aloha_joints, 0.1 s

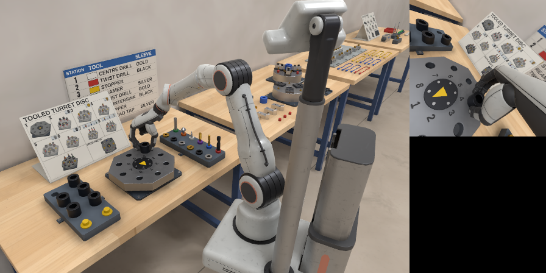R joints 26 22 100 30 42 -80, 666 -184 90, -1 -1 -100, 97 25 -1, 36, tips 21 38 176, 34 95 178, 8 96 178, -15 60 80, -31 60 72. Torso joints 449. Base. Camera -132 803 855, 39 -78 -50, -89 -45 1
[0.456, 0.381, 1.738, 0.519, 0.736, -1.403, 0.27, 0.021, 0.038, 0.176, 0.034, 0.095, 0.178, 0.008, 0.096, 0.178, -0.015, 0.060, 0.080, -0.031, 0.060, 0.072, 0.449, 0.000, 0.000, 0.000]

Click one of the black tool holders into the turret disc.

[0.455, 0.391, 1.745, 0.536, 0.722, -1.416, 0.16, 0.025, 0.079, 0.161, 0.031, 0.074, 0.172, 0.008, 0.075, 0.169, -0.015, 0.061, 0.079, -0.030, 0.059, 0.073, 0.449, 0.000, 0.000, 0.000]
